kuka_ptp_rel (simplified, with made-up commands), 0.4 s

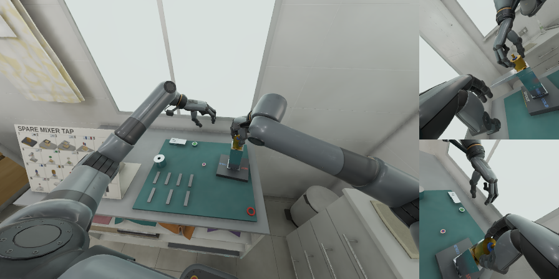R joints 64 45 -58 115 52 -74 51, 569 17 211, -1 1 -100, 88 48 0, 34, tips 17 22 123, 26 71 125, 6 73 124, -14 42 56. L joints 42 46 -16 86 95 -72 -43, 660 178 205, 13 -32 -94, -35 87 -35, 47, tips 17 -15 124, 26 -78 125, 6 -78 125, -13 -41 66. Torso joints 639. Base. Head 15 43. Camera 130 21 599, 71 19 -68, 26 -97 0

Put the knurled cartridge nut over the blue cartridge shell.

R: PTP_REL {A1 3.47, A2 -12.10, A3 -3.07, A4 -6.37, A5 -10.33, A6 -27.42, A7 38.34}
R: GRIP(19.0)
L: PTP_REL {A1 0.01, A2 0.00, A3 -0.04, A4 0.11, A5 -0.06, A6 0.03, A7 0.11}
L: GRIP(47.0)
